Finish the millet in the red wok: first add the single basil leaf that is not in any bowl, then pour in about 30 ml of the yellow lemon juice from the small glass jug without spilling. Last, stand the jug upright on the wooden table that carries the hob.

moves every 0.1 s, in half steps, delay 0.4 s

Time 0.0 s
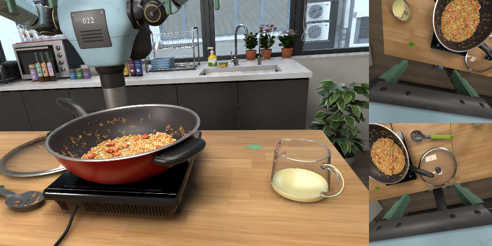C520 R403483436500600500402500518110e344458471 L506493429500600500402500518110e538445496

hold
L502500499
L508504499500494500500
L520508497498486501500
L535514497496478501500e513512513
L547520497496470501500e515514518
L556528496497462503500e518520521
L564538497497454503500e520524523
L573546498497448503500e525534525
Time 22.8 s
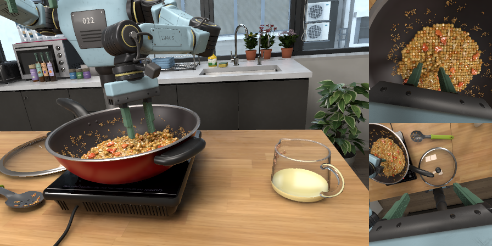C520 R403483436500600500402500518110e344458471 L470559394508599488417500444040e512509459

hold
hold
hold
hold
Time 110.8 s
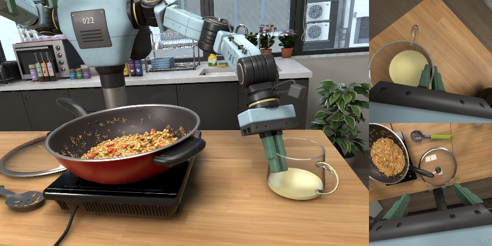C520 R403483436500600500402500518110e344458471 L543574369511586451407492465007e523510467

hold
hold
hold
hold
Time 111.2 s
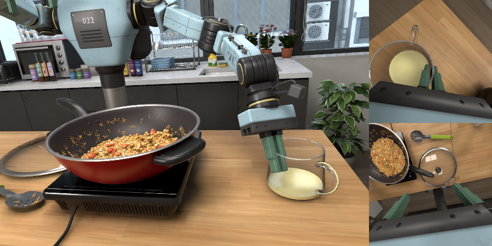C520 R403483436500600500402500518110e344458471 L543574369511586451407492465007e523510467

hold
hold
hold
hold
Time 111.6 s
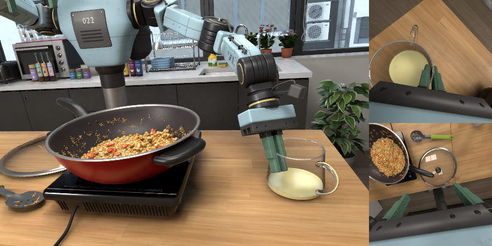C520 R403483436500600500402500518110e344458471 L543574369511586451407492465007e523510467

hold
hold
hold
hold
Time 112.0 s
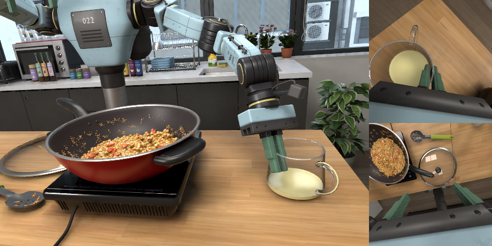C520 R403483436500600500402500518110e344458471 L543574369511586451407492465007e523510467

hold
hold
hold
hold
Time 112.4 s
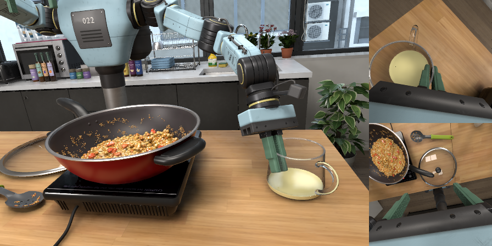C520 R403483436500600500402500518110e344458471 L543574369511586451407492465007e523510467

hold
hold
hold
hold
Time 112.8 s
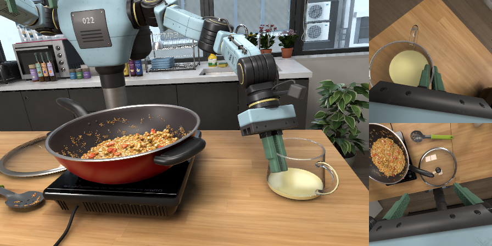C520 R403483436500600500402500518110e344458471 L543574369511586451407492465007e523510467

hold
hold
hold
hold
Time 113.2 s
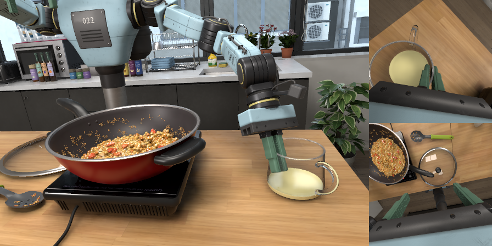C520 R403483436500600500402500518110e344458471 L543574369511586451407492465007e523510467

hold
hold
hold
hold
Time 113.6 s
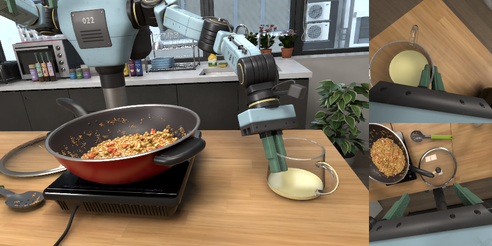C520 R403483436500600500402500518110e344458471 L543574369511586451407492465007e523510467

hold
hold
hold
hold
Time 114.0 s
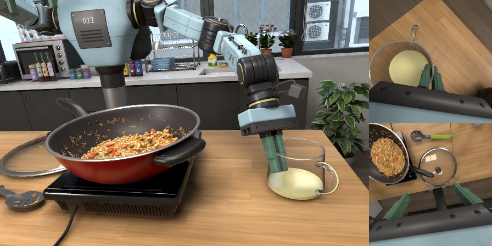C520 R403483436500600500402500518110e344458471 L543574369511586451407492465007e523510467

L500500500
L500502500498500501523
hold
hold
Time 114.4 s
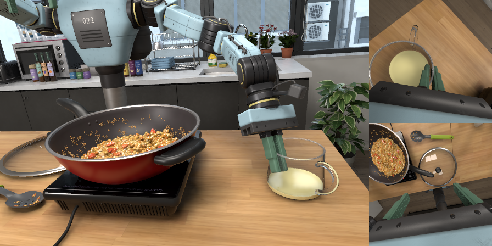C520 R403483436500600500402500518110e344458471 L543574369511586451407492465007e523510467

hold
hold
L500498500
hold
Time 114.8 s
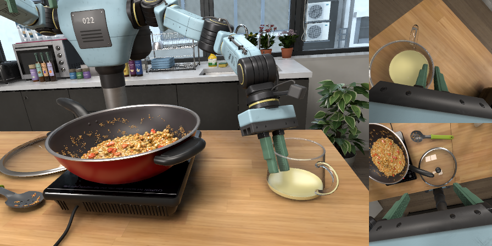C520 R403483436500600500402500518110e344458471 L543574369511586451407491465024e523510468

L499494503
L498490507
L498482511
L499476515
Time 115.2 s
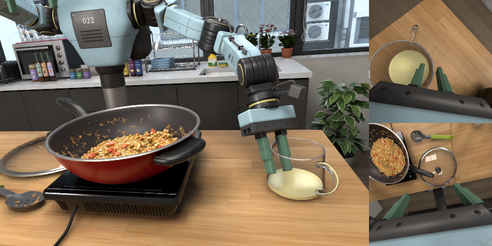C520 R403483436500600500402500518110e344458471 L543574369511586450407491465030e523510468

L496470518
L496464520
L495462523
L496462525
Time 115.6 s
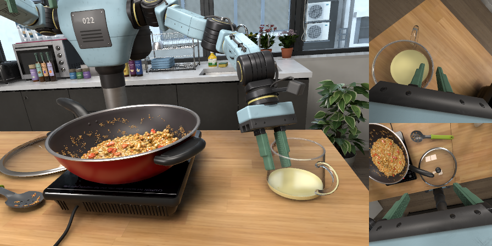C520 R403483436500600500402500518110e344458471 L543572370511586450407491465030e526509470

L496462525
L495462523500500500507e525474525
L494464525504500501500e521472518
L496462525508500499512
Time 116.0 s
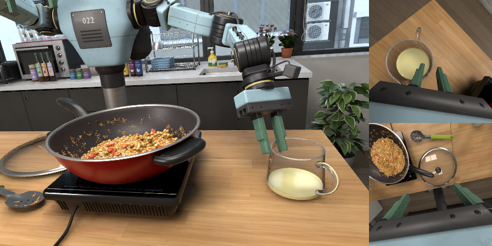C520 R403483436500600500402500518110e344458471 L542564375511586450407491465030e533506476

L496464527508500499500
L495464529509500501506
L496464531509500501500
L496464531510502499507
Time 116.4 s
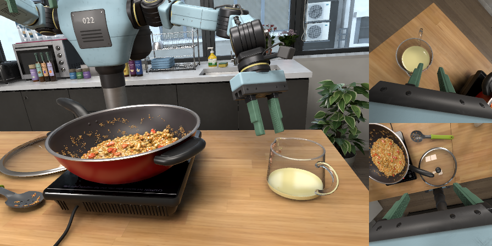C520 R403483436500600500402500518110e344458471 L541556380511586451407492465037e539500481

L494466532510502499500
L494466534508500499506
L496468533508500499500
L496470533508500499505
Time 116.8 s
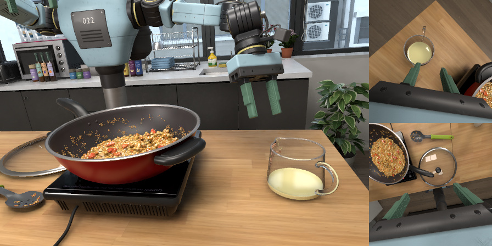C520 R403483436500600500402500518110e344458471 L540548387511589457407494464050e542496485

L496474531508500499500
L496478527506500500500
L498484520504500501500
L500488513504500501500
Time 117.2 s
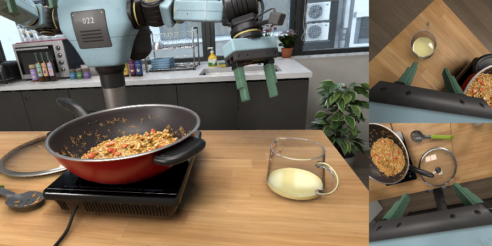C520 R403483436500600500402500518110e344458471 L539541394512592462407498465063e544493488

L498494507
L499498503502500499503
hold
hold
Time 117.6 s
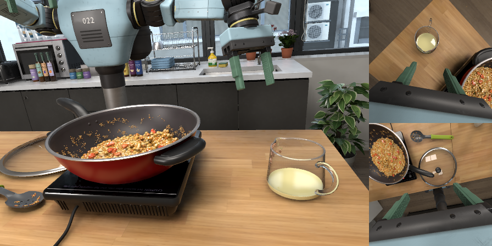C520 R403483436500600500402500518110e344458471 L538536400512593466407499464068e546490491

hold
hold
hold
hold
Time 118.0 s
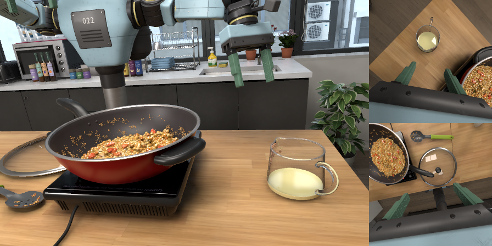C520 R403483436500600500402500518110e344458471 L538535401512594468407500464071e546490491

L500502500
hold
L500502500
hold
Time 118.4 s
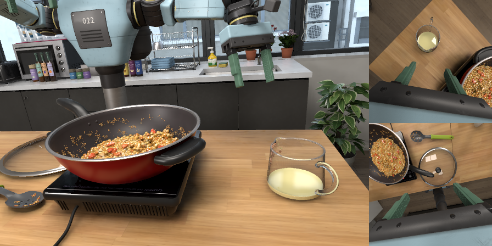C520 R403483436500600500402500518110e344458471 L538535400512594468407500464071e546490491

hold
hold
hold
hold
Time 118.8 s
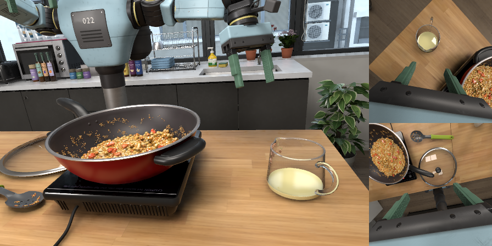C520 R403483436500600500402500518110e344458471 L538535400512594468407500464071e546490491

hold
hold
hold
hold
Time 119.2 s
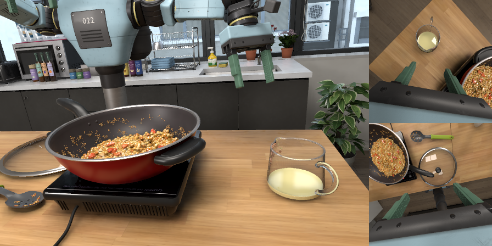C520 R403483436500600500402500518110e344458471 L538535400512594468407500464071e546490491

hold
hold
hold
hold
